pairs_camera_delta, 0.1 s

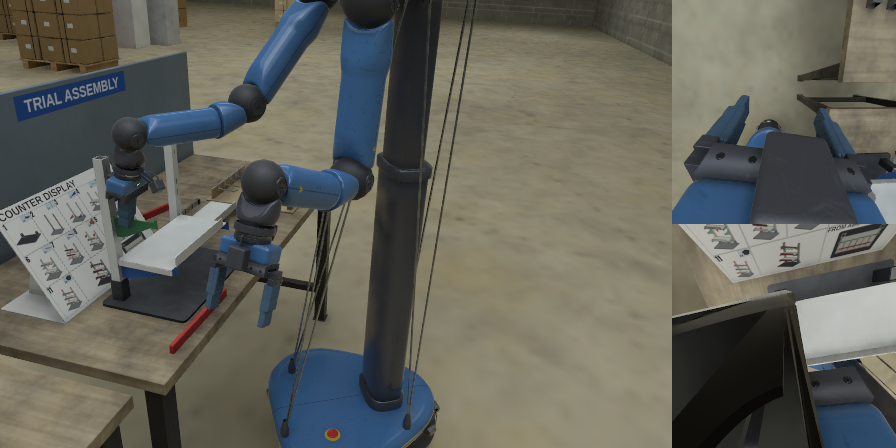R -502 -8 1286, -22 85 48, 28 -42 86, 2. L -167 147 917, -21 97 12, -90 -24 35, 94. Base. Camera 1537, 4 -90 -42

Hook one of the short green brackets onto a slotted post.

R: position x=-4 y=-3 z=-4 rotation rx=+0.1 ry=-0.4 rz=+0.6 grip=-2 | L: position x=-1 y=+0 z=+0 | base forward=+0 left=+0 turn_left=+0.0
